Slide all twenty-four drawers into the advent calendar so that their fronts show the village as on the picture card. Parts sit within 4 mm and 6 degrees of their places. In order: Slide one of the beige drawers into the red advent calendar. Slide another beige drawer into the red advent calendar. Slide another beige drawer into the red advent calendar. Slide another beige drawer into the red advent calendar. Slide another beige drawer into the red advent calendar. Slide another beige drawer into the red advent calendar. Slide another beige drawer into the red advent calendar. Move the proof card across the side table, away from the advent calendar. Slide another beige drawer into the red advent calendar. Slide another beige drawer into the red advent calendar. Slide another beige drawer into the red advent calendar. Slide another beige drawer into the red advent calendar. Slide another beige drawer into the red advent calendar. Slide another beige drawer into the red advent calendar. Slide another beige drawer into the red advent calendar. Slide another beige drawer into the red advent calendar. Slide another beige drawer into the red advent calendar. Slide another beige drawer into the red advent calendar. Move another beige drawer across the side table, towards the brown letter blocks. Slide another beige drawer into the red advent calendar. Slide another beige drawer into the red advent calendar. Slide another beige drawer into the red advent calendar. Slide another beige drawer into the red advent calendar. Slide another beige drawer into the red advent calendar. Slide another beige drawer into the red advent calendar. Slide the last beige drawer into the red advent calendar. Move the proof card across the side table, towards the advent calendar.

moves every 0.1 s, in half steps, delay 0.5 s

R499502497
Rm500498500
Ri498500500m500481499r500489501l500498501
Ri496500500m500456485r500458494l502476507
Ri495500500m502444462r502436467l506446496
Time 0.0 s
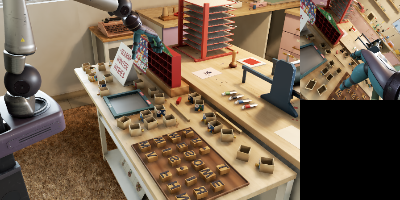C529 R490610547500600500575500567096t515488623i521606624m504606625r487607622l472604602e403524485

Ri496500500m502457456r503447447l507438468
Rm502481467r502475452l504460454
Rm501495486
Rm500499493l501500485
Rm500500495r500500498l501500497
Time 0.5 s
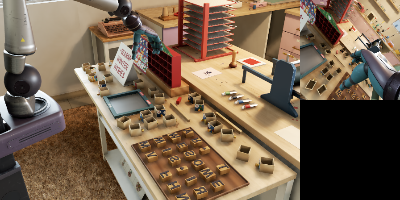C529 R490610547500600500575500567081t515488623i518606624m504563611r488565615l474579609e403524485

Rl501500498 B502503500
B508512500
Rl500500498 B516524500
Rl500500498 B523535500
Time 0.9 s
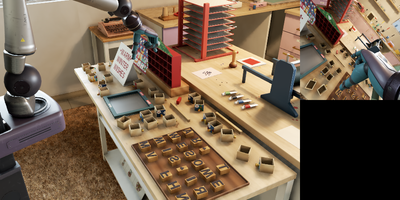C529 R490610547500600500575500567072t515488623i515605624m506544578r490540567l478539563e403524485

B529544500
B533549500
B534551500
B532549500
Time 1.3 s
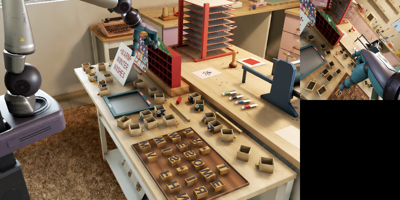C529 R490608551501600500575499567072t515488623i515605624m506544574r490540567l479539562e402523490

B529544500
B524537500
B518528500
B511516500
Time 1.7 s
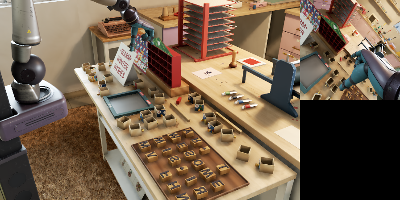C529 R486608577500600500575500567072t515488623i515605624m506544574r490540567l478539560e398523514

R499500493
hold
hold
hold
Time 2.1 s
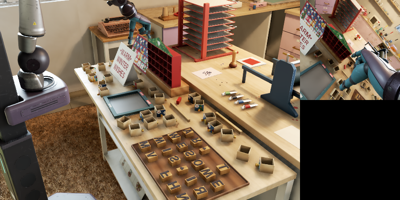C529 R483610597500600499574500567072t515488623i515605624m506544574r490540567l478539560e396524534

hold
hold
hold
hold
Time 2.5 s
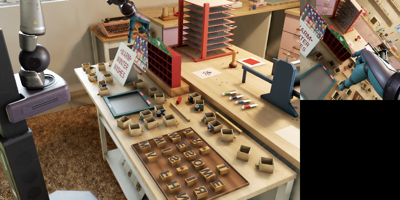C529 R483610597500600500575500567072t515488623i515605624m506544574r490540567l478539560e396524536

hold
hold
hold
hold
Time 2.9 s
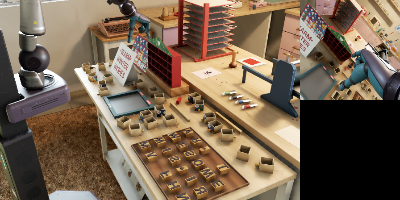C529 R483608598501600500575499567072t515488623i515605624m506544574r490540567l478539560e395523536

hold
R496520494502496501500t500505501i500495501
R497510492504490502500i500492501
R492532485502486505500i500493501
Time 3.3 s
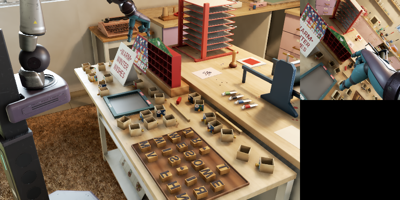C529 R483609598500600500575500567072t515488623i515605624m506544574r490540567l478539560e396524536

R497522483505482503500t500506501i500493501r500500499
R492540476504476509500t500521502i500481502m500500498r500501498l501500498
R494544472506472505500t500506500i500496500m500500501r500501500l501500500
R492542467506468510500t500502499m500500501
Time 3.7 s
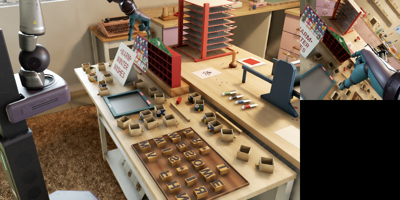C529 R482610597499600500573501568066t515492624i515601625m506544574r490540567l478539560e396524535

R488562462506464510500t500499499i500500499m500500501r500500501l500501500
R491554460508462511500t500515500i500483500m500500497r500500497l500500498
R489574456507460513500t500505500i500495500m500500499r500500499l500500499
R492568453507458513500t500499500i500504500m500500501r500500501l500499500
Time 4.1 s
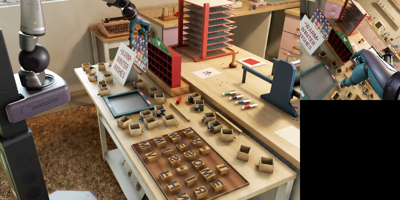C529 R482611594496600503564500577044t515506626i515586627m506544573r490540565l479539559e398524534

R489574452507456513500t500494499i500509499r500500502l500500501
R487574451506456514500
R486576452506458514500
R483572453503458517500t500501500i500499500
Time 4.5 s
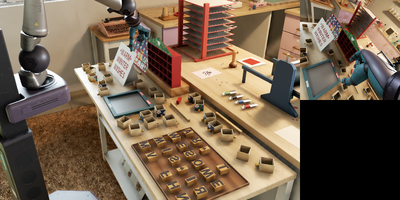C529 R480618588489599505546501589035t515511625i515579626m506544572r490540564l479539558e405525532

R486574452502458514500
R488556453502456514500
R485564450499458515500t500501500i500499500
R489558452499458515500t500501500
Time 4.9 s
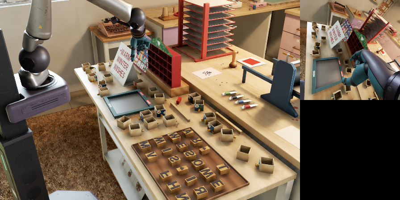C529 R478627580480598504522500598045t515506624i515588625m506544575r490540566l478539559e417530528

R488558453497458514500i500498500
R487558455497456514500t500501500i500499500
R486554457495456513500
R484554456495456513500
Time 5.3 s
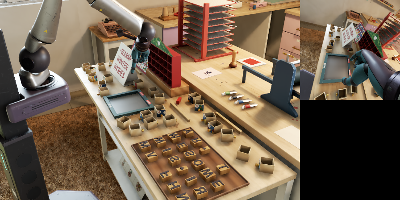C529 R475639572471596499497500600044t515507624i515587625m506544575r490540566l478539559e430537525

R484554456494458512500t500501500
R485554454494458512500
R488552458492460512500
R488552462493462510500
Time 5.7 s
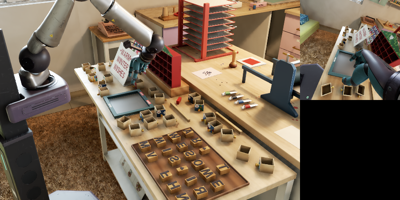C529 R473648564465593490472500596042t515507624i515586625m506544575r490540566l478539559e441545524

R488552467493466510500
R488550471494468508500
R489550474495472506500
R489550477495476506500
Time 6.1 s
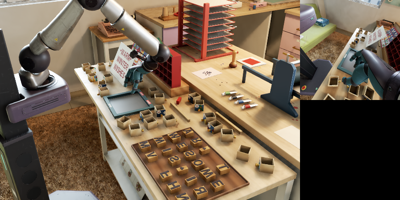C529 R470657556462590478449500586042t515508624i515586625m506544575r490540566l478539559e449553525

R490550479495480504500
R492550485496486503500
R492548489497490501500
R495540493
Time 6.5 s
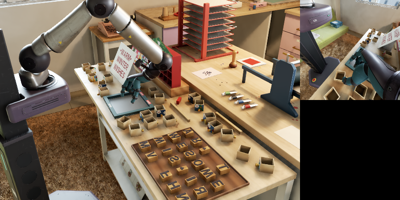C529 R469665551463587467434500575042t515508624i515586625m506544575r490540566l478539559e454560527

R497532496
R498520499
hold
hold
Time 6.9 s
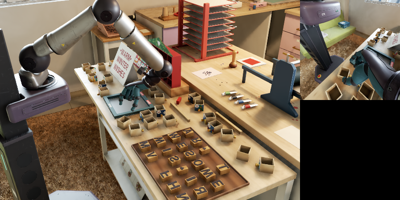C529 R467674548464585462427500568042t515508624i515586625m506544575r490540566l478539559e458566529

R498502499
hold
hold
hold
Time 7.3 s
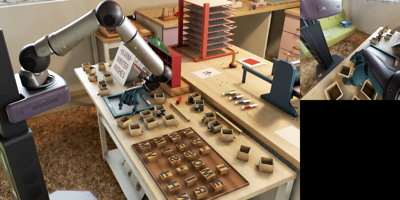C529 R467678547464585461426500567042t515508624i515586625m506544575r490540566l478539559e460569529

hold
R497502501
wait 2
R497514501
R499526502
R497538501
R496544503
R495542504
R497538505
R498530504500498500500
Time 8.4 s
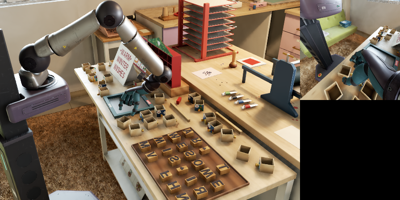C529 R467679547464585461426500567042t515508624i515586625m506544575r490540566l478539559e460570530

R497524501
R498514499
hold
hold
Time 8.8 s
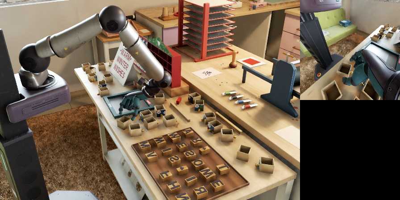C529 R467685548464585461426500567042t515508624i515586625m506544575r490540566l478539559e463575530

hold
Rt500505500i500494500
hold
Rt500505500
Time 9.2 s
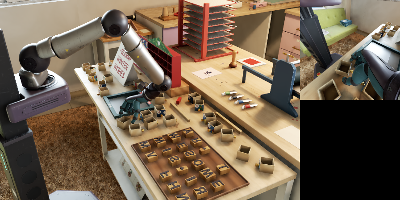C529 R467689548464585461426500567042t515508624i515586625m506544575r490540566l478539559e464578531

Rt500504500i500495500
Rt500503500i500495500
Rt500503500
Rt500504500i500496500
Rt500504500i500496500
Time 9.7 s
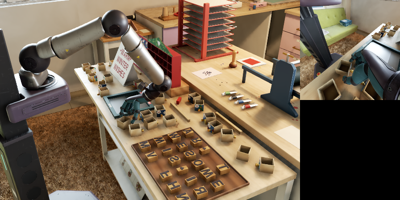C529 R467689548464585461426500567034t515513624i515580625m506544575r490540566l478539559e464578531

Rt500504500i500496500
Rt500501500i499500500
Rt500506499i500495499m500500499r500500499l501500499
Rt501511498i501489498m500500497r500500497l501500497
Rt501514498i502486498
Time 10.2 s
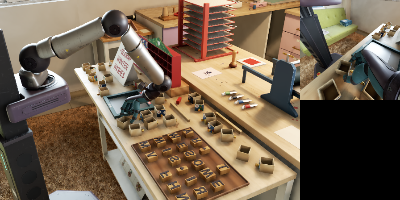C529 R467689548464585461426500567027t515517624i515575625m506544575r490540566l478539559e464577531

Rm500500497r500500497
Rt500514498i501485497m500500497r500500497l501500498
Rm500500497l501501498
Rm500500497r500500497l500500498
Rt501514497m500500497r500500497l500500498
hold
